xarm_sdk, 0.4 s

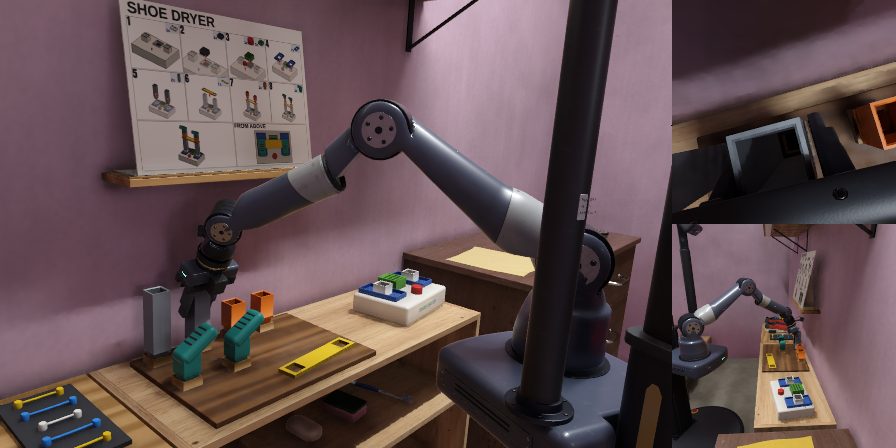R 517 520 820, 43 19 -88, 41 -91 0, 43. Base. Camera -557 690 1227, 89 -40 -20, -40 -92 5
arm.set_servo_cartesian([516.8, 519.7, 820.2, 180.0, -27.8, 24.0])
arm.set_gripper_position(334)
base.move(0.0, 0.0, 0.0)

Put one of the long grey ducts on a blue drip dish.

arm.set_servo_cartesian([516.7, 519.8, 820.8, 180.2, -28.2, 23.9])
arm.set_gripper_position(0)
